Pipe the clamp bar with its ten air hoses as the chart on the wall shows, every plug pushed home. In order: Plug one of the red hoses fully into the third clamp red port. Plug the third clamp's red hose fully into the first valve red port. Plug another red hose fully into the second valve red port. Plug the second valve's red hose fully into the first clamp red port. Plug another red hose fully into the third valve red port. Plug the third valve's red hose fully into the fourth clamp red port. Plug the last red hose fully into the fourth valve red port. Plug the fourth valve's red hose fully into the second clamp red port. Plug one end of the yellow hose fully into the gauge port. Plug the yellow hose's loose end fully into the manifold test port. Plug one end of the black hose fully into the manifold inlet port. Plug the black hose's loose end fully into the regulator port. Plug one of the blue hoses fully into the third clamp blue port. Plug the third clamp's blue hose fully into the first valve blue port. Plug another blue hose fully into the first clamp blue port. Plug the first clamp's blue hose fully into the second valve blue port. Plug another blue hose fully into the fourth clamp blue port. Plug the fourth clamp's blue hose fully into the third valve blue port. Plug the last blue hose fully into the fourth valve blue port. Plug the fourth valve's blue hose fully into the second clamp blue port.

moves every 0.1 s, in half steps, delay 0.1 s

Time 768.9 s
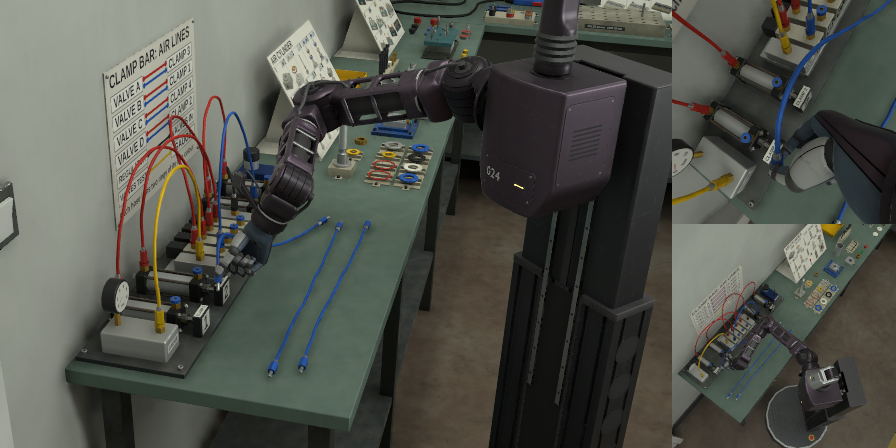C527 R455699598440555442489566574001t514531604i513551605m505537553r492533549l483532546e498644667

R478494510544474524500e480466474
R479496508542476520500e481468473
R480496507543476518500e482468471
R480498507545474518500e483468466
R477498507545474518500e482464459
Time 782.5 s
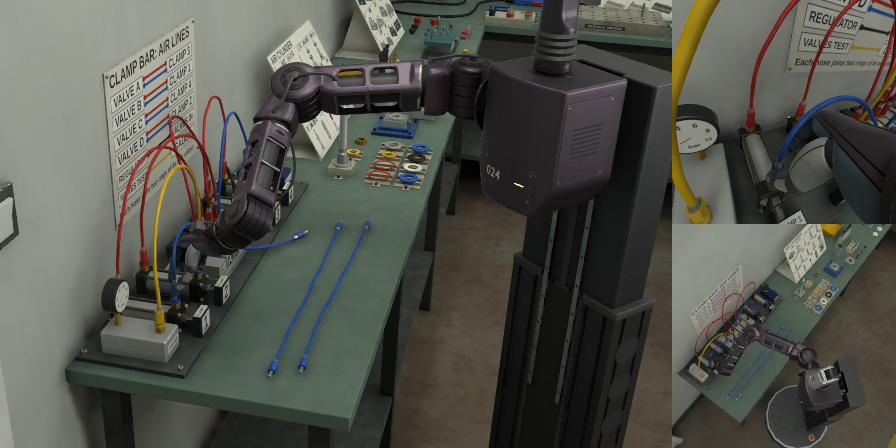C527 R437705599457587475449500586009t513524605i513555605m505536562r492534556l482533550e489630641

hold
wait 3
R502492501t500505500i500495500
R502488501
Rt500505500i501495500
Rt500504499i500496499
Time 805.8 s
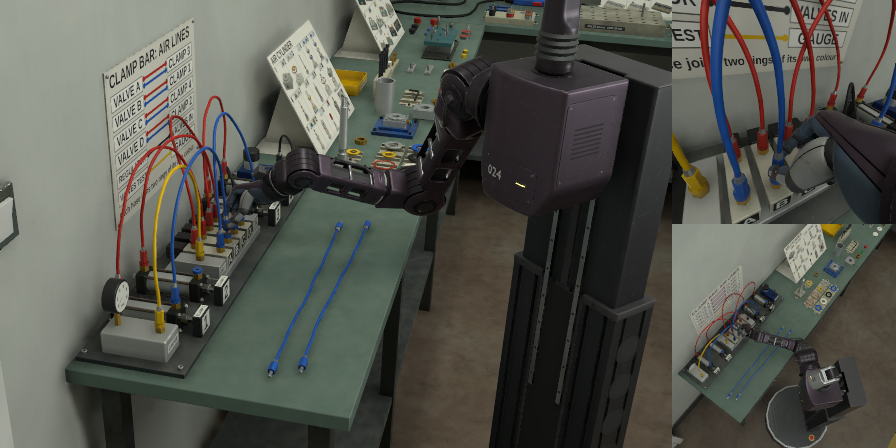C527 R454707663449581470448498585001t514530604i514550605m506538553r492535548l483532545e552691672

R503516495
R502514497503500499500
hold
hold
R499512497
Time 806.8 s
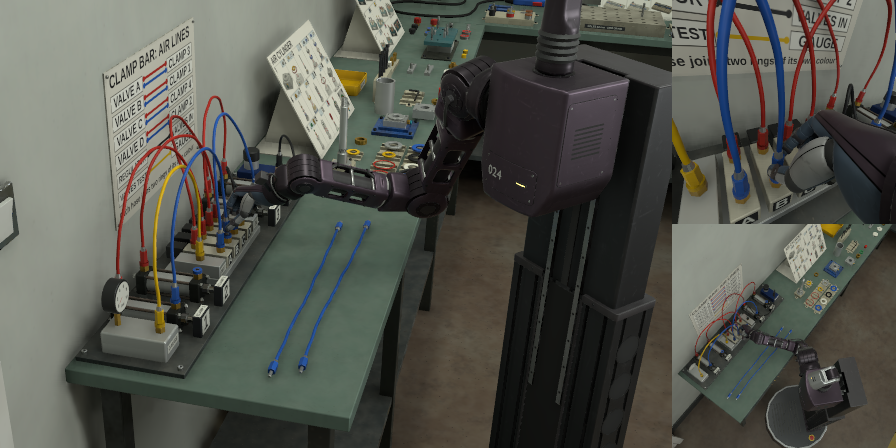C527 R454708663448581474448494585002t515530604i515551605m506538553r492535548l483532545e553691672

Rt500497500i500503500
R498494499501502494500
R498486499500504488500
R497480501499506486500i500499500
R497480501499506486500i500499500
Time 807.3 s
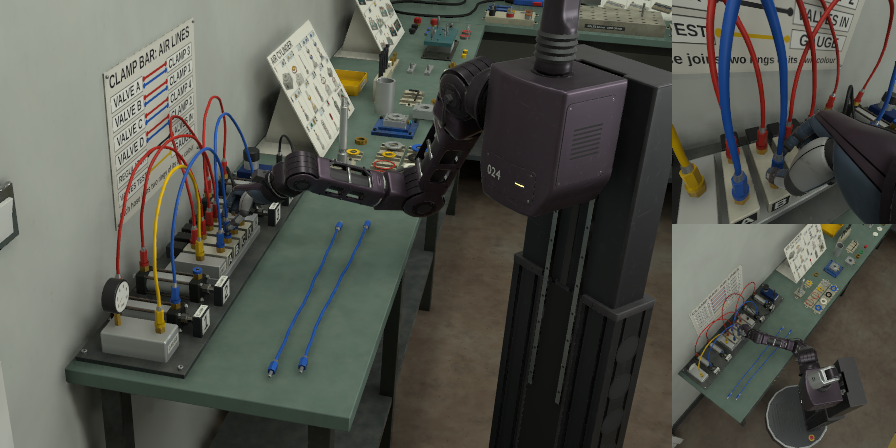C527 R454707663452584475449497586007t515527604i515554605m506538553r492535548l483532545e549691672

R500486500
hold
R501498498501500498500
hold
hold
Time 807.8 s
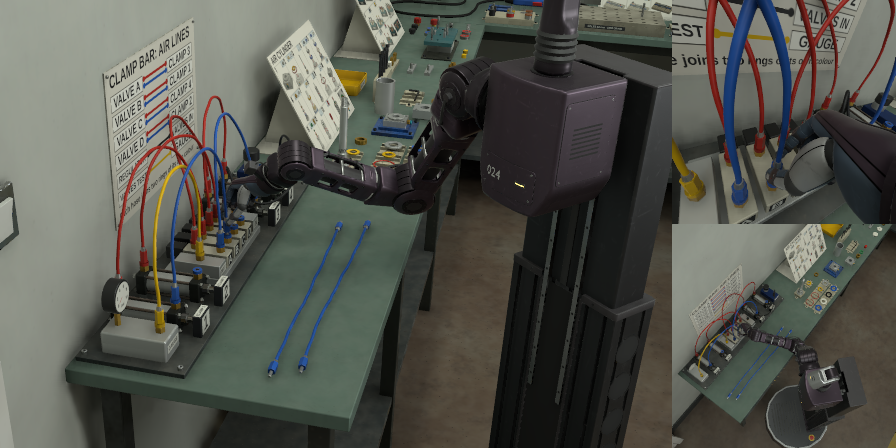C527 R454705663456587476451500587007t515526604i515553605m506538553r492535548l483532545e546690672

hold
R498490499499500502500t498503500i499496500m499499509r499499508l500500505e491462555
R501486498e482430594
R504492498500500500500t498503500i499495500e485440572
Rt499503500e493474528
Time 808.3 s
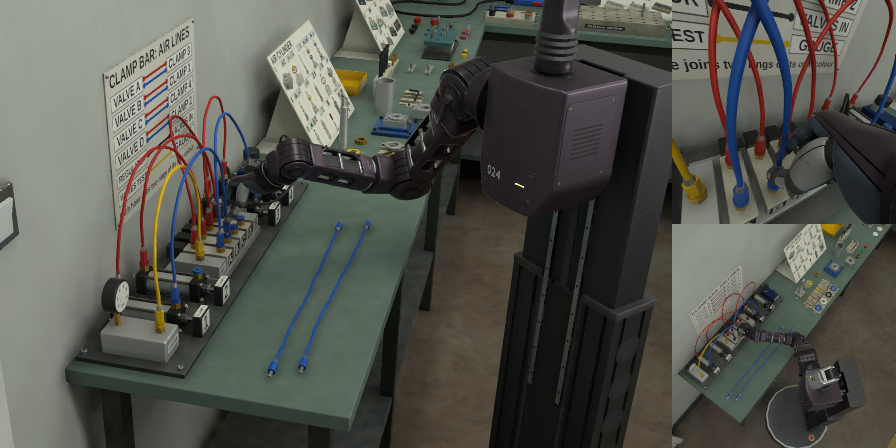C527 R453703663456586476451499587002t513528604i514550605m505536561r491533555l482532550e544681684

R502500497t500503499i500496498
R502502497t502514494i503485493m500500498r500500498l500501498
R501504498t502521491i504479490l501500498
R500508500t503524489i504476488m501500497r500500497l501500498
R501512498t503526488i504475486m501500497l501500498
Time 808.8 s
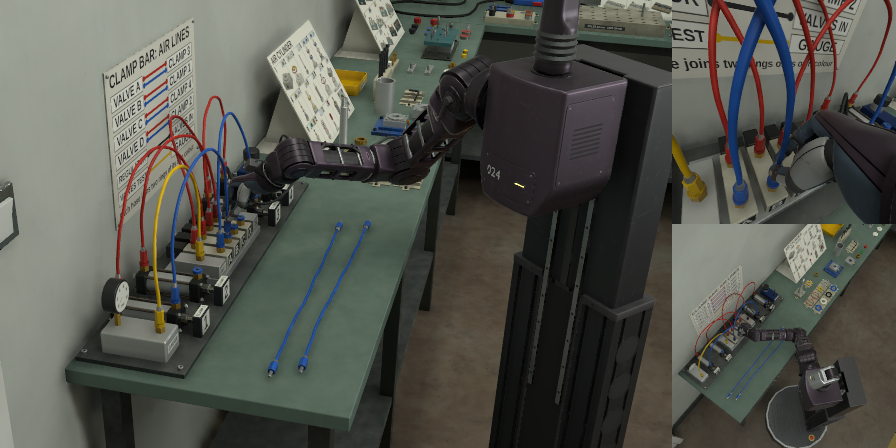C527 R454704663456586476451500587000t513531603i515546604m505537560r491534554l482533548e544680684

R501516498t503529485i505472483r500500498
R501522498t504531483i506471481m500500497r500500498l500500498
R501526498i506470481r500500498l500500498
R501530498t503529485i505472483m500500497r500500498
R501534498t503527486i505473484r500500498l500500498
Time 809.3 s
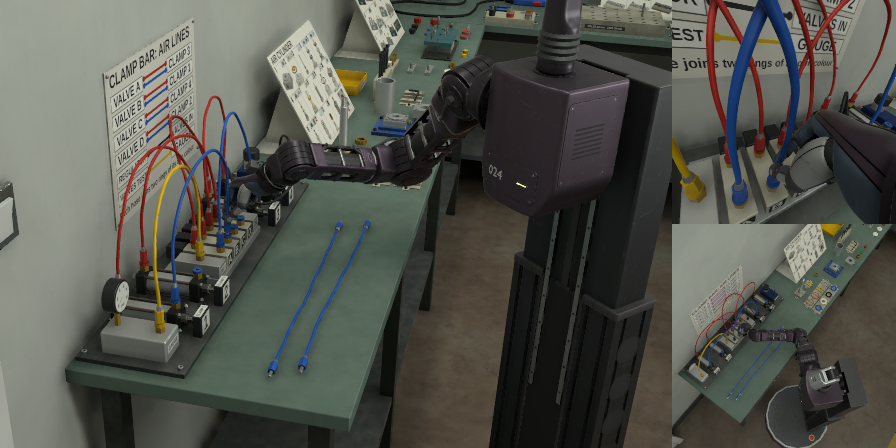C527 R454704663454586476451499587000t514532603i514545604m506537556r492533551l482533546e545681684

R501538498t503526488i505475486m500500498r500501498
R501542498t502524489i504476487m500501498r500501498l500501498
Rt502523489i504477487
R501534498t500523490i504478489r500501499
Ri504481490r500501499l500501499
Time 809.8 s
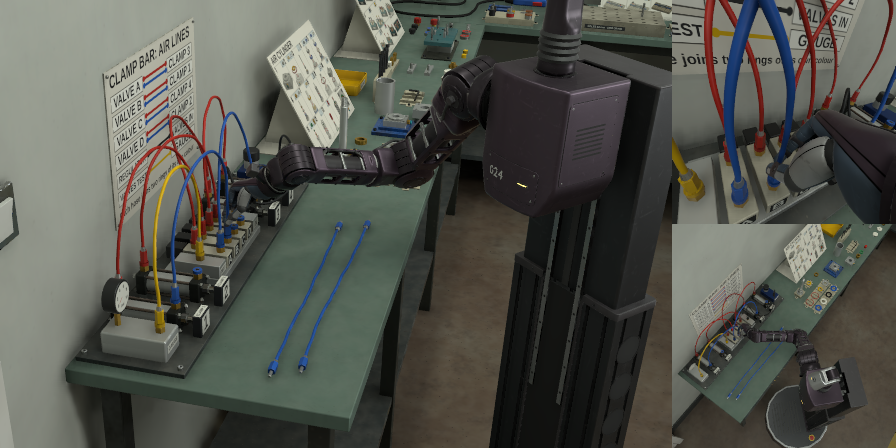C527 R453706663454585476451498587000t518531604i515543603m506538553r492534548l482534543e545681684

R505530496t499525488i504480489
R503518495t499524489r500501499
R503506495t498523489i503481490l500501500
R503496495t498523490i503482491
R503488495t498522490
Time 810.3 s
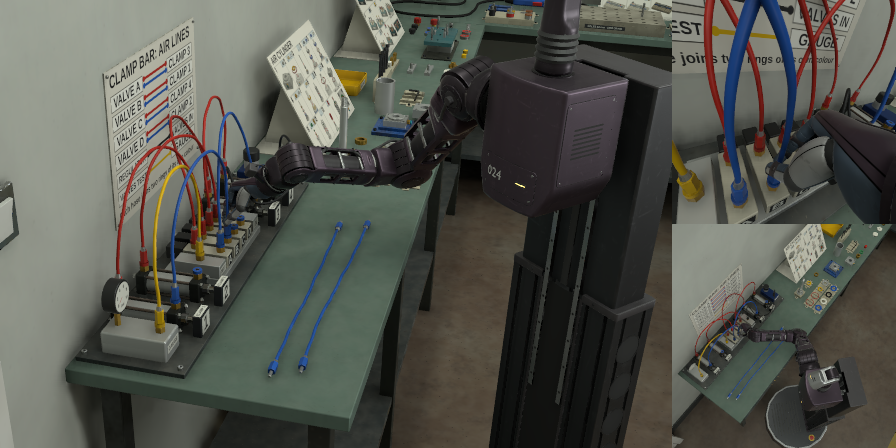C527 R453706663455586476451499587000t517531604i515543604m506538553r492536547l481535543e545681684

R502488497t498521491i503482491
Rt499518493i502483492
Rt499512495i501490495
Rt499509497i501492497
Rt499507498i499495498
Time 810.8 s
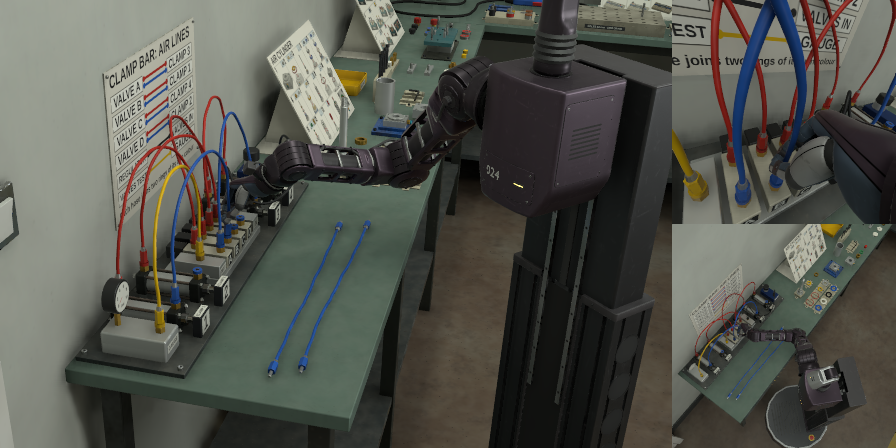C527 R453705663456586475451500587000t515534603i518541604m506538553r492536547l481535543e544681683

Rt497497501i496506502m500499507r500498506l501498505
R503500499t497497501i498507501
Rt497497501i498507502
Ri499506501m499500504r500500502
Ri500502500m500500502r500500502l500500501
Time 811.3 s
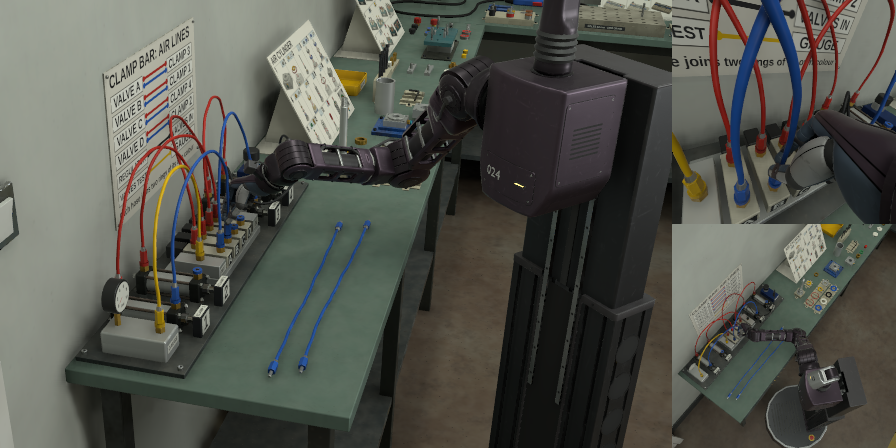C527 R453704663456586476451500587000t513530605i513549606m506537560r492534553l482533547e544681684

Ri500499500m500500502l500500501
Ri500498500m500500501r500500502l500500501
Rt499493500i499506500l500500501
Rt499491499l500500501
hold
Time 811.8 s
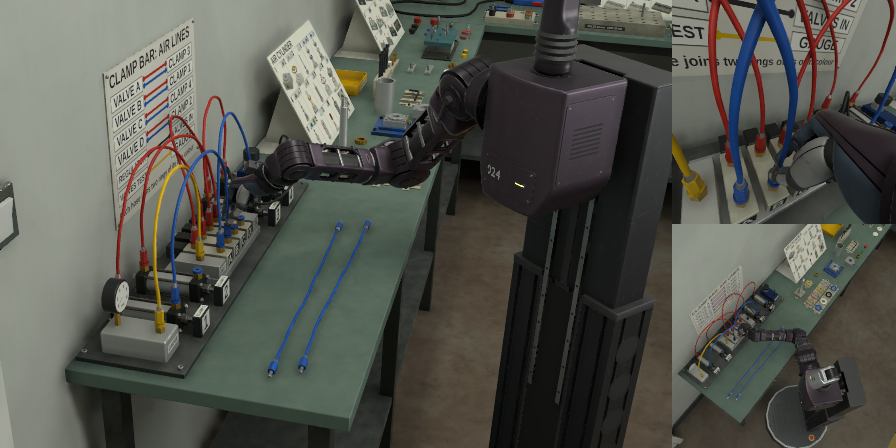C527 R454704663456586476451500587007t512525605i513552606m505537562r492534555l482533549e544681684

Rt501498500
Rt501501500l500499501
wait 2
R503498499
R510494503
R515488509e508480526
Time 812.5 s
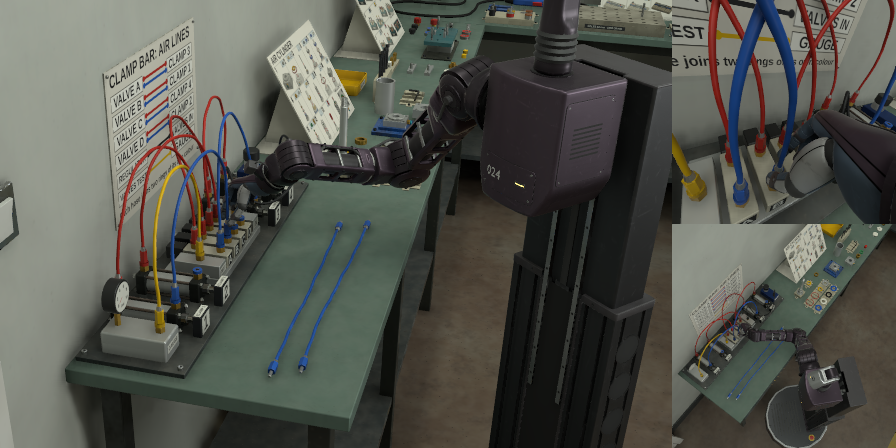C527 R454704663456586476451500587010t512523604i513554606m505537562r492534555l482532550e545681684

R519482511e505460543
R519482511e503454546
R520474517497492498500e514452548
R522454525490478497500e531442558
R528440531488464497500e551440558
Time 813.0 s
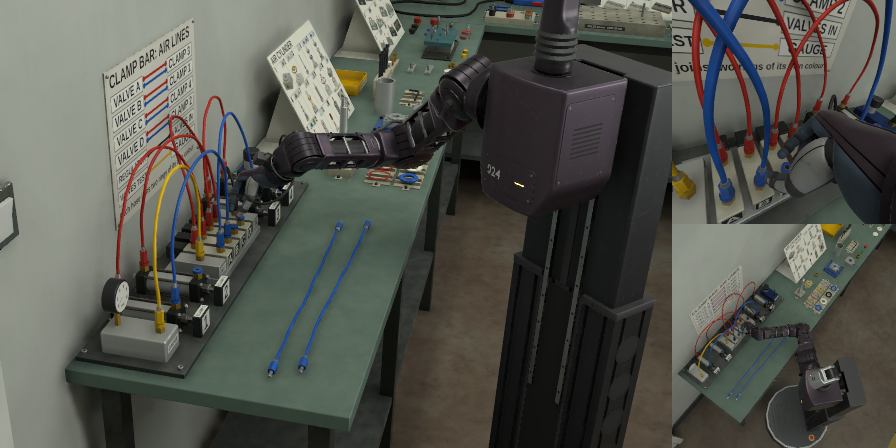C527 R458699667457586473448501585010t512523604i513555606m505537562r492534555l482532550e548669696

R535438535491454504500e569450548
R550450537499454513500e592466534
R570468539511460521500e617494511
R588490540525470524500e633526479
R598510539538482522500e639546450
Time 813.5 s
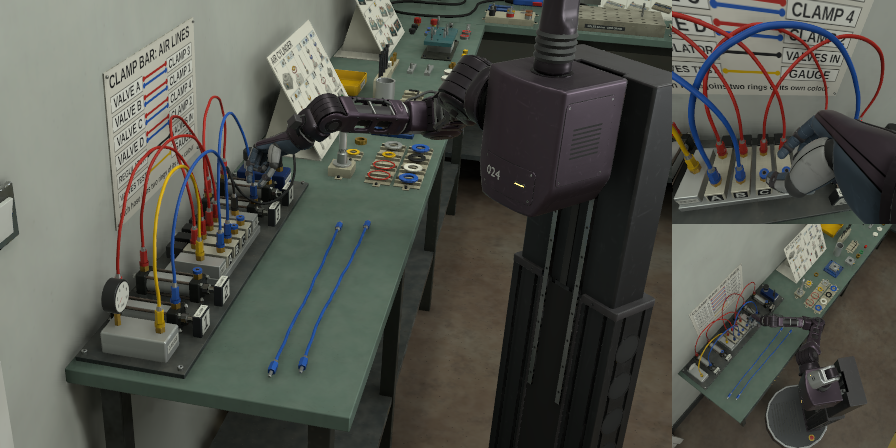C527 R471687676463583459421495561010t512523604i513555606m505537562r492534555l482532550e573664701

R600528536544494517500e632546434
R596538534547502511500
R590544533547506503500
R587546533551508496500
R581548532551508488500
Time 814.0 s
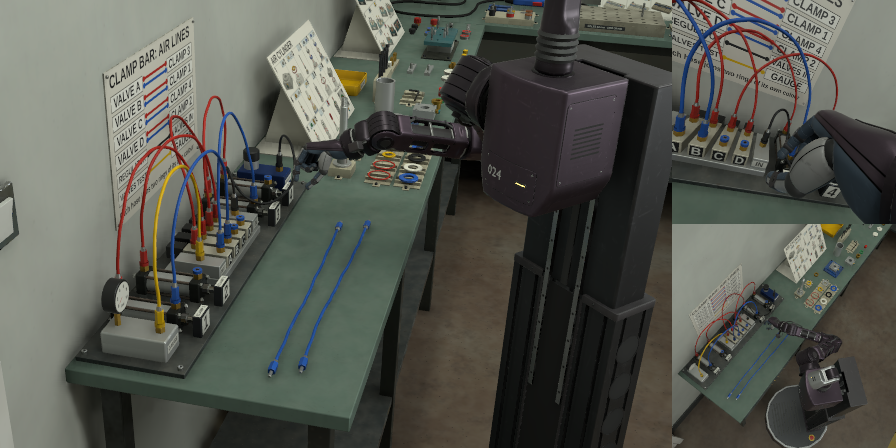C527 R496695687455589492421465551010t512523604i513555606m505537562r492534555l482532550e603671685

R577548532551506481500
R568546534550504474500
R561546534549504469500
R552546533548502463500
R546544532547500460500e504496500
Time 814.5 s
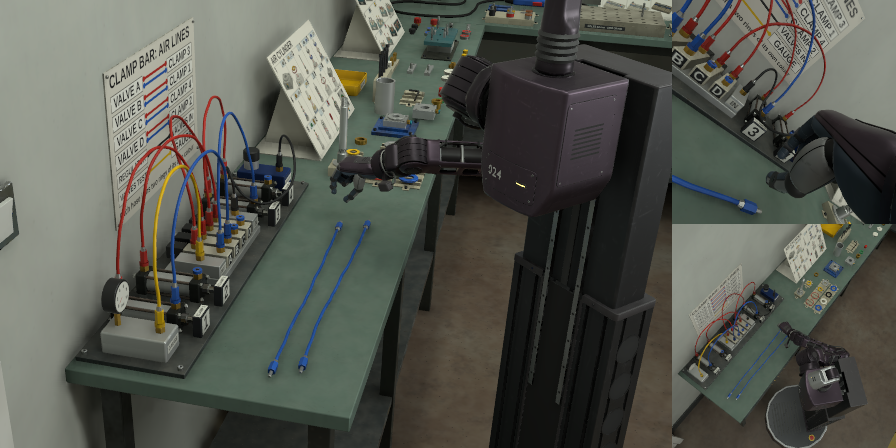C527 R514707698474590534415462537010t512523604i513555606m505537562r492534555l482532550e613672674

R540542531545496455500e493490519
R532540528540494452500e481488535
R524538526537492450500e471490541
R516536521532492454500e465498535
R508534514525492461500e466504526
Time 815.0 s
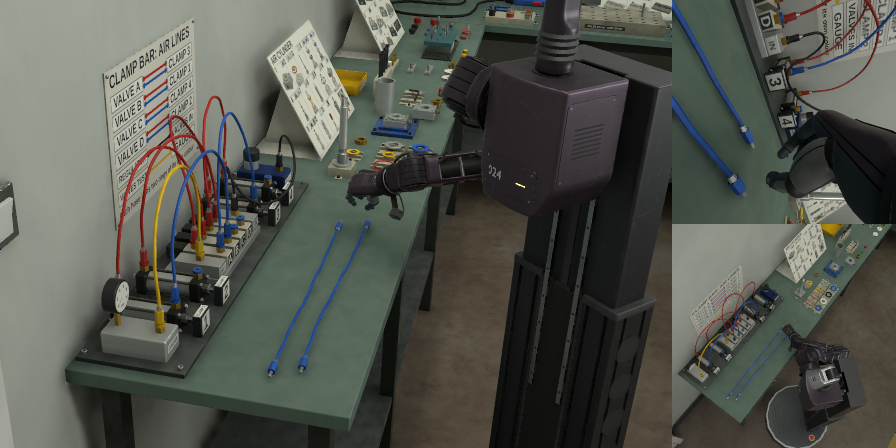C527 R524717707505576565403488522010t512523604i513555606m505537562r492534555l482532550e609670681

R503530507516494472500e474508517
R502520501509498485500e483506509
R501510498504500493500e492504502
R499502497
R499500497
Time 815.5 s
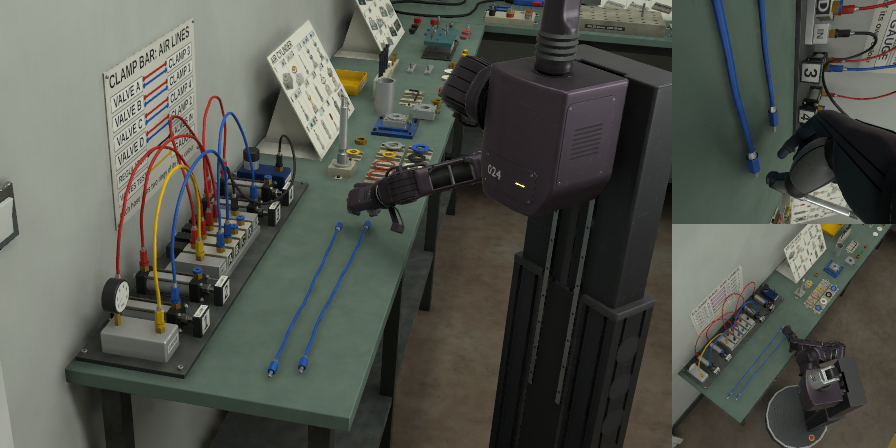C527 R525722709515567573402502519010t512523604i513555606m505537562r492534555l482532550e605671683

hold
R499502497
R502514497500506500500
R504526498500510500500
R504528498500510500500
R502524497500506500500
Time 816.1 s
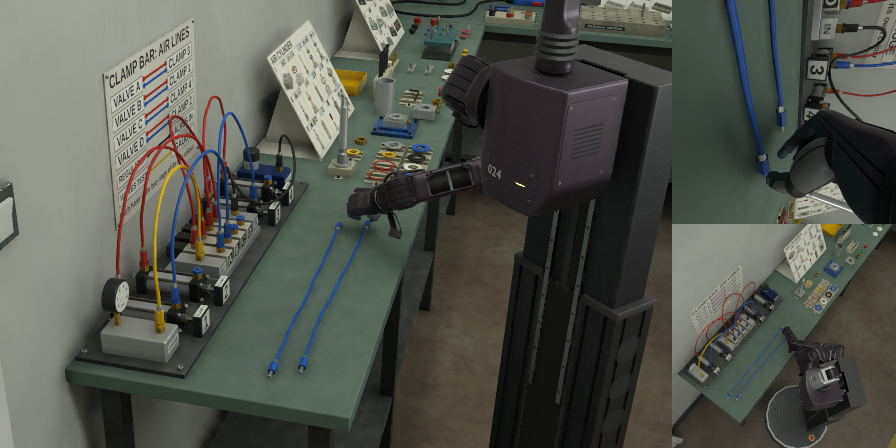C527 R526727709519567572403502523010t512523604i513555606m505537562r492534555l482532550e604675680

R502518497
R501514498
hold
Ri500501500
Ri500501500
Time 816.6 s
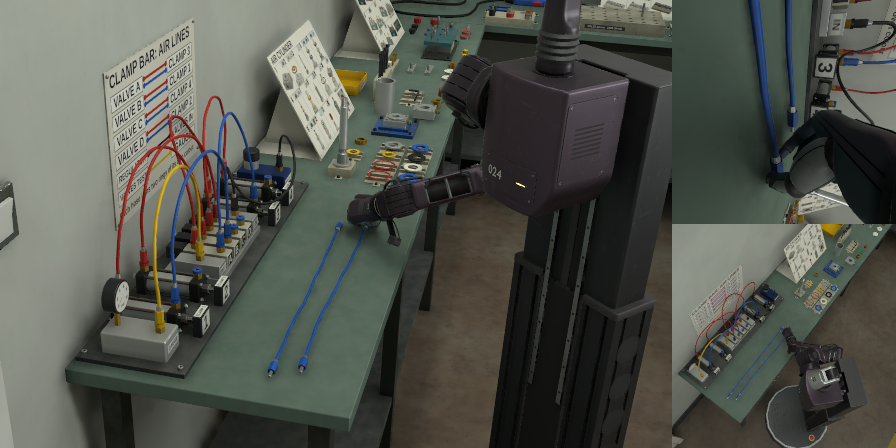C527 R526729709520567572403502525010t512523604i513554605m505537562r492534555l482532550e603676679

hold
R499504497i500502500
Rt500505500i500496500
hold
R500502496t500505500
Rt500505500i501494500
R500500496t501500500
R502494497t502514495i503483494m500500499r500500499l501501499
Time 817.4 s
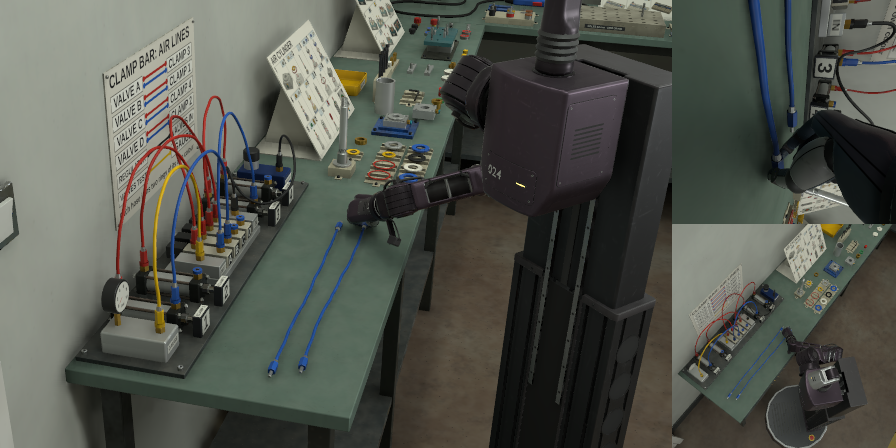C527 R526729709519567572403502525005t512528605i513553606m505537562r492534555l482532550e604676679

R501486498t504529486i506469484m500500497r500500498l501500498
R499474497t504535481i507467480
R499474497t503528486i505476487m500500497r500500497l501500498
R499484497t502519492i503484493m500500497l501500498
Rr500500498
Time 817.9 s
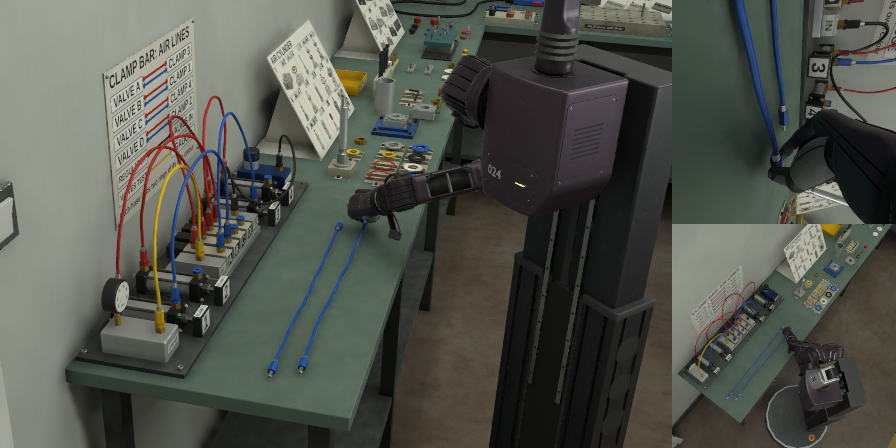C527 R527725709520567572403502525001t513530604i513549605m505537559r492534553l483533548e604674680

Ri503482492m500500497r500500498l500500498
R499498497t501517493r500500498l500500498
hold
Rt505517493i494483491m500500498r500500498l500500498
Rt508516494i493483492m500500498l501499500
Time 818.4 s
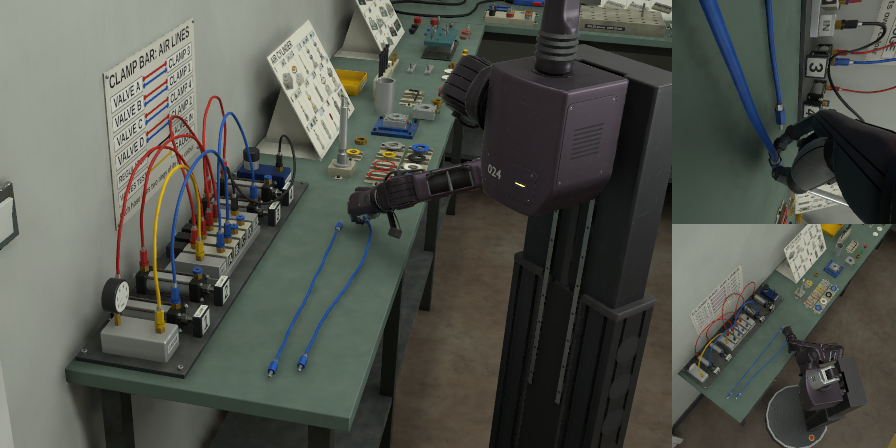C527 R526724709520567572403502524000t508533602i524546605m505537556r492533550l483533545e604674680

Rt510514495
hold
Rt510516494
Rt507518493i501480491
Rt504519493
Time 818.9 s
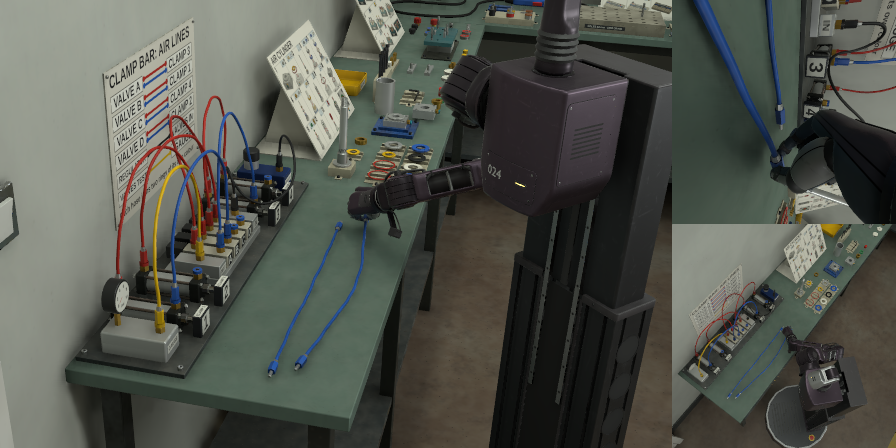C527 R527724709520567572403502525001t512530604i516549605m505537554r492533549l483532545e604674680

hold
hold
hold
hold
hold
R493482500492504505500
